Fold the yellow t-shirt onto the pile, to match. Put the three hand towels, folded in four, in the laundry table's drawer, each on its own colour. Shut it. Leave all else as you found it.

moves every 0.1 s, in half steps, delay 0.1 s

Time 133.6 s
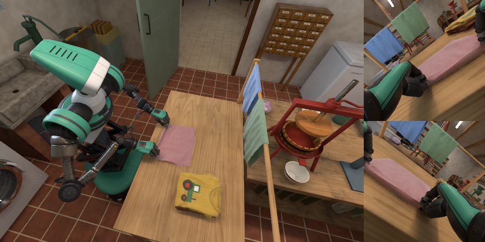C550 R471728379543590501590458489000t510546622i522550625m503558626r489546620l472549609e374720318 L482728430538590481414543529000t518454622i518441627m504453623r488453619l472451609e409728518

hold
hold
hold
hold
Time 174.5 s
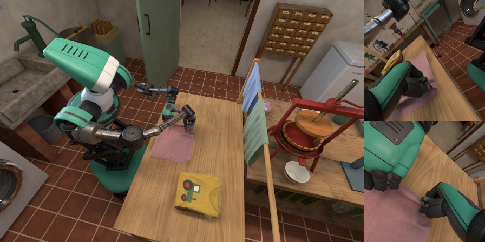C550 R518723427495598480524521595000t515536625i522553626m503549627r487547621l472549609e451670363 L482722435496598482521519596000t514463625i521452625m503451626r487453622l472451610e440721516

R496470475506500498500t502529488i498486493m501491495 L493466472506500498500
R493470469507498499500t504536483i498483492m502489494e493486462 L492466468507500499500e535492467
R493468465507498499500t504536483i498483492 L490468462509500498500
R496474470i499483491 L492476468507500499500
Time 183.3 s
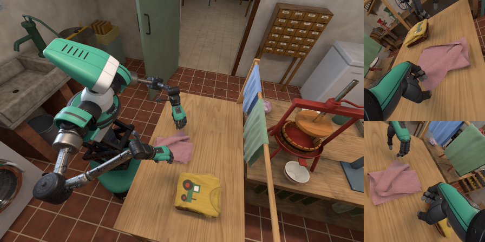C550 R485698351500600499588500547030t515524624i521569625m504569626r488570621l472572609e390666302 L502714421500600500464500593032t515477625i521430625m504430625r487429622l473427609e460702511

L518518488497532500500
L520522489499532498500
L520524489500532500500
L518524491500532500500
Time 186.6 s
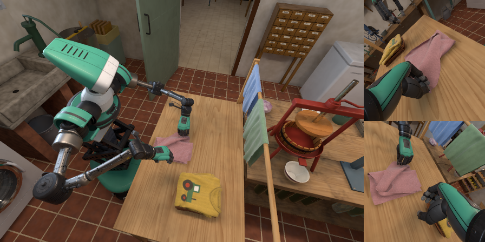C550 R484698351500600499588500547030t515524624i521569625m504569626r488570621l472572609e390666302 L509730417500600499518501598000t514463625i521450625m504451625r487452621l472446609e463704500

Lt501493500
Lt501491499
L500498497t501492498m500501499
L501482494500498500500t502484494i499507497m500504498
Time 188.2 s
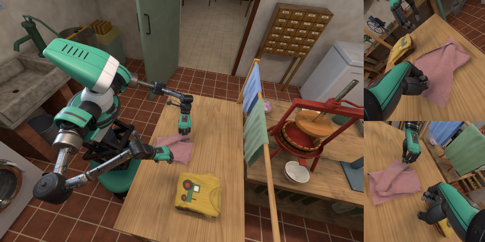C550 R485698351500600499588500547030t515524624i521569625m504569626r488570621l472572609e390666302 L509717409499600502505498600000t514455624i522449626m504450625r487450621l473448609e468699494

Lt504481492i499513495m501505498
Lt504482492i499512495
Lt504481492
L498500501500502500500t503485493i499511495m500504497r500499501l499499500
L497504505500510500500t502497498i500500499m500494500r500490502l498491502
L496508511497518500500t502518502i501480502m500481502r499477502l498481502
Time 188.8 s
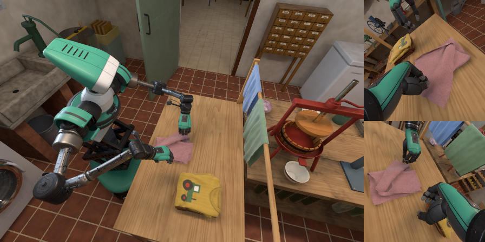C550 R485698351500600499588500547030t515524624i521569625m504569626r488570621l472572609e390666302 L509717409499600502506498600000t514454624i521449626m504450625r487449621l473447609e468699494

L495512517497520500500t502530501i501470501m500472502r500474500l500473500
L495514519497520500500i500478500m500480500r501482499l501479499
L494516518497522500500t500521499i499486498m500488498r501491499
L494518515497522500500m500493499r500493499l501493499
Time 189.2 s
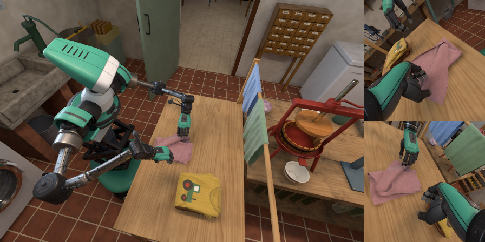C550 R485698351500600499588500547030t515524624i521569625m504569626r488570621l472572609e390666302 L508719412500600500519500598039t516479625i522423627m504425627r487424623l471422610e467700495

L494518512497520500500r500495499
L496520508497518500500t500502500i500498500
L499522506500512500500
L500526503
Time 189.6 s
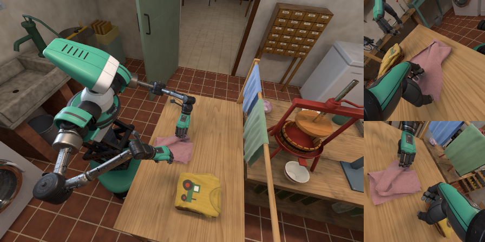C550 R485698351500600499588500547030t515524624i521569625m504569626r488570621l472572609e390666302 L507723415500600498533502594055t515489624i521418625m504418626r487417621l472415609e466701496

L500526500
L499528498
L499524498
L498518501
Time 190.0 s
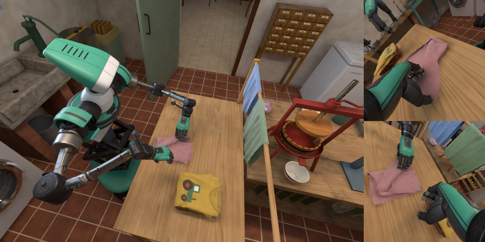C550 R485698351500600499588500547030t515524624i521569625m504569626r488570621l472572609e390666302 L508728415500600499535501594056t515489624i521418626m504418626r488417621l472415609e465703495

L500510500
Lm500499500
hold
hold
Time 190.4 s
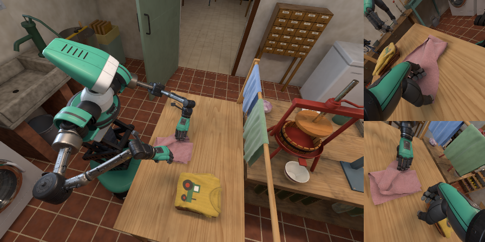C550 R484698351500600499588500547030t515524624i521569625m504569626r488570621l472572609e390666302 L507730415500600498535502594056t515489624i521418626m504418625r488417621l472415609e465704496

Lt500496500i500503499m500503500r500503500l500503500
Lt500494500i500505499m500505500r500505500l500504500
Li500505500l500504500
Li500505500m500505500r500505500l500504500
Lt500495500i500504500m500504500r500505500l500504500
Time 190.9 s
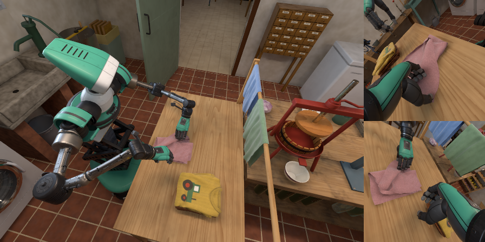C550 R484698351500600499588500547030t515524624i521569625m504569626r488570621l472572609e390666302 L507730415500600498535502594050t515487624i521422625m504422625r488421621l472419609e465704496

Li500504500m500504500r500505500l500504500
Lt500496500i500504500m500504500r500505500l500504500
Lt500495500i500504500m500504500r500505500l500504500
L498508501i500504500m500504500r500505500l500504500
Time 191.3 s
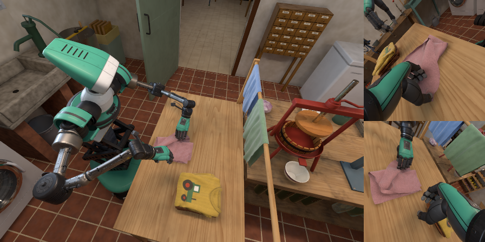C550 R484698351500600499588500547030t515524624i521569625m504569626r488570621l472572609e390666302 L507730415500600498535501594043t515484624i521426625m504427625r488427621l472424609e465704496

Lt500495500i500504500m500504500r500505500l500505500
Lt501495500i500504500m500504500r500505500l500505500
Lt501495500i500504500r500505500l500505500
Lt501495500i500504500m500504500r500505500l500505500
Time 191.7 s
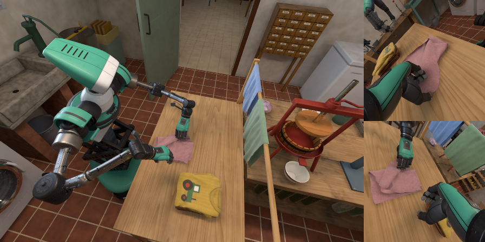C550 R484698351500600499588500547030t515524624i521569625m504569626r488570621l472572609e390666302 L507730415500600498535502594035t514480624i521429625m504431625r488433621l472430609e465704496

Lt501495500i500504500m500504501r500505500l500506500
Lt501495500i500504500r500505500l500506500
Lt501495500i500505500m500504500r500505500l500506500
Lt500495500i500505500m500505500r500505500l500506500
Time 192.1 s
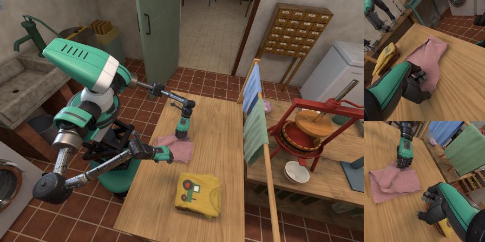C550 R484698351500600499588500547030t515524624i521569625m504569626r488570621l472572609e390666302 L507730415500600498535502594027t515476624i521433625m504435625r488440622l472437609e465704496

Lt500495500i500505500m500505500r500505500l501506500
Lt500495500i500505500m500505500r500505500l501506500
Lt500494500i500505500m500505500r500505500l500506500
Lt500494500i500506500m500505500r500505500l500506500
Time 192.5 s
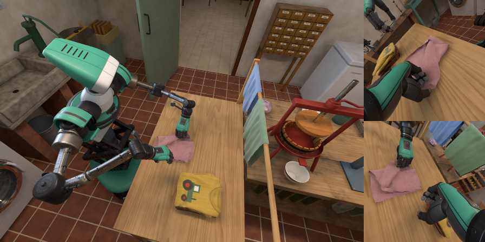C550 R484698351500600499588500547030t515524624i521569625m504569626r488570621l472572609e390666302 L507730414500600498535502594017t515471624i521438626m504441625r488446622l473445610e465704496

Lt500494500i500506500m500505500r500505500l500506500
Lt500494500i500506500m500505500r500505500
Lt500494500i500501500m500505500
Lt500494500i500500499m500505500
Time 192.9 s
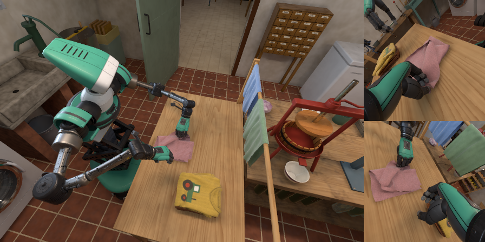C550 R484698351500600499588500547030t515524624i521569625m504569626r488570621l472572609e390666302 L507730414500600498535502594005t515465625i521442626m504447626r487452622l472451610e465704496

Lt500493500m500506500
Lt500493500
Lt500492499
Lt501494498i500502500l500499500
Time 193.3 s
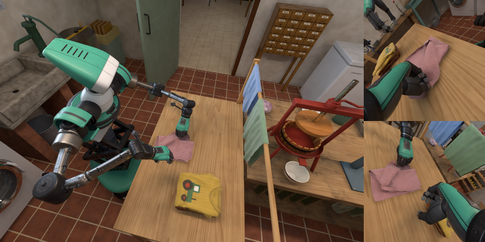C550 R484698351500600499588500547030t515524624i521569625m504569626r488570621l472572609e390666302 L507730415500600498535502594000t515461626i521441625m504451626r488453622l472451610e465704496

Lt501489496i500505499m501504498
Lt502479492i499510497m501507497
Lt504470486i499515494m501509495
Lt504468484i499516493m501510495
Lt504476486l500501500
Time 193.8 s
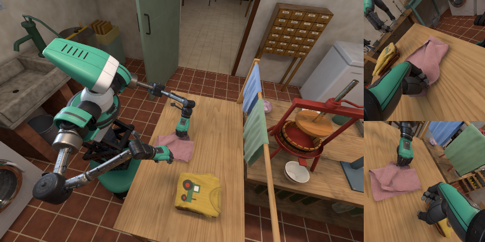C550 R484698351500600499588500547030t515524624i521569625m504569626r488570621l472572609e390666302 L507730414500600498535502594000t515450622i521445625m504453625r488453622l472451610e465704496

L501506502
Lt504479488
hold
L498506501
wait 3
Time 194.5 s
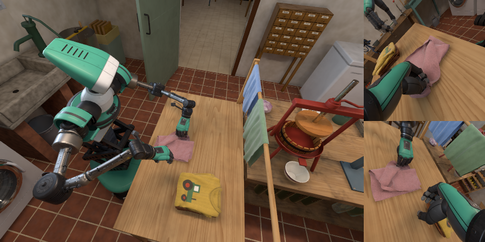C550 R484698351500600499588500547030t515524624i521569625m504569626r488570621l472572609e390666302 L507730415500600498535502594000t515447621i522443625m505456624r488453621l472452610e465704496

L499492498e505492503
L498480494501498502500t503480489m500505497
L500470490500494500500
L500466487502492499500
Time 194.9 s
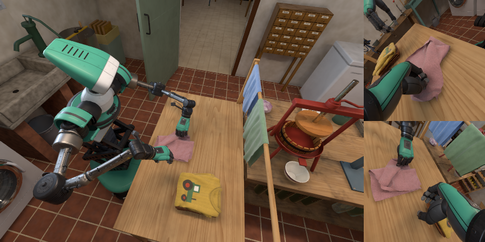C550 R485698351500600499588500547030t515524624i521569625m504569626r488570621l472572609e390666302 L507729414500600499534501594000t515447621i522443625m505456624r488453622l472452610e466703496

L500466484503490500500
L501466482503488500500t504482489
L501466476503484500500m501502497r500498500l500499500
L502466473503482500500m501501497r500496500l500496500
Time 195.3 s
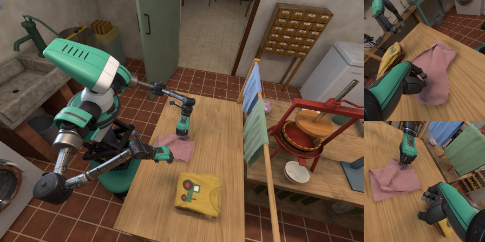C550 R484698351500600499588500547030t515524624i521569625m504569626r488570621l472572609e390666302 L507723412499600500529500596000t514446620i522443625m504457624r488453622l472452610e467700494

L502470468504480499500m501501498
L504472466504478499500
L503484478503484500500
hold
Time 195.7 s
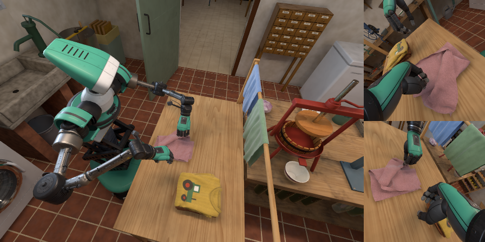C550 R485698351500600499588500547030t515524624i521569625m504569626r488570621l472572609e390666302 L508715405500600503514497599000t515445620i522442625m504455622r488449622l472448610e469697490

hold
hold
hold
hold
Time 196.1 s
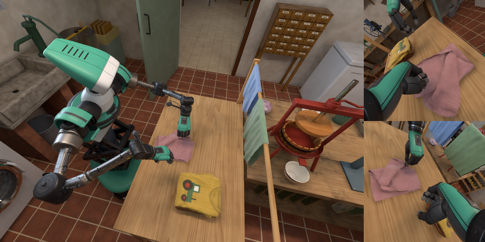C550 R485698351500600499588500547030t515524624i521569625m504569626r488570621l472572609e390666302 L508715404499600503511497599000t515445620i522442625m505455622r488449622l472448610e470697489

L499502511498504501500t503487493i498514495m500499500r500498500l500497500
L499506524497506500500t501507501i499501498m500490502r499488501l499491501
L499510537497508500500t500529505i500487500m499478503r500477501l500481501
L501512543497508500500t500533505i499487500m499474504r500482500l500477499
L501512546496508501500i499486501m500479503r501491499l501483499
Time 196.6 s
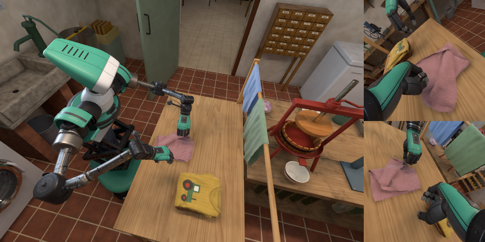C550 R485698351500600499588500547030t515524624i521569625m504569626r488570621l472572609e390666302 L508716408499600502515498599000t516449620i522439625m504449623r487438623l471438611e469698492

L500514548496508501500t499517500i499491500m500487500r500493499l501492499
L499516544497508500500l501497500
L500518538497508500500
L500518528497508500500
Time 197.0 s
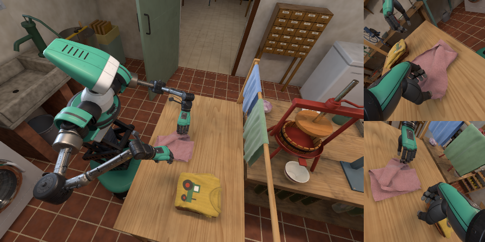C550 R485698351500600499588500547030t515524624i521569625m504569626r488570621l472572609e390666302 L508719417500600499520501598041t515480624i521424625m504425625r487425622l473422610e466700499

L501518520497506500500
L500522510497504500500
L500526503
L500528500
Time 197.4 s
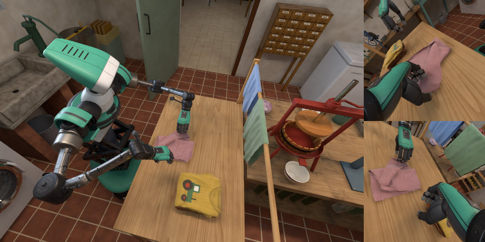C550 R485698351500600499588500547030t515524624i521569625m504569626r488570621l472572609e390666302 L508723422500600497525503597043t515482624i521424625m504424625r487423622l473421610e464702503

L499528498
L499526498
L500520500
L498512501
